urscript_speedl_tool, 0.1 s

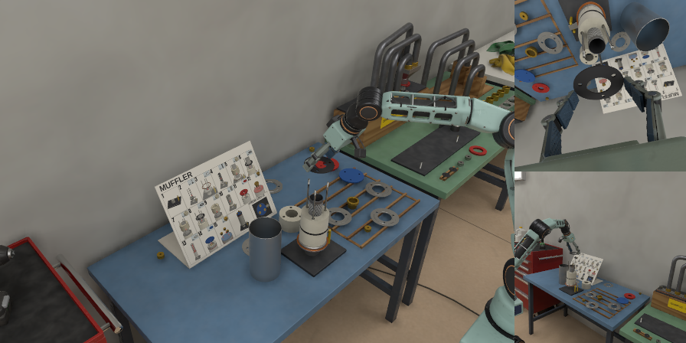R 187 766 1179, -36 86 38, -73 0 -68, 92. Base. Camera 1144, 0 57 82, 100 0 0

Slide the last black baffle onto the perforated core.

speedl(in_tool([0.035, 0.031, 0.012, 0.04, 0.06, 0.00]), a=5)
rq_move(95)
set_base([0.000, 0.000, 0.00])
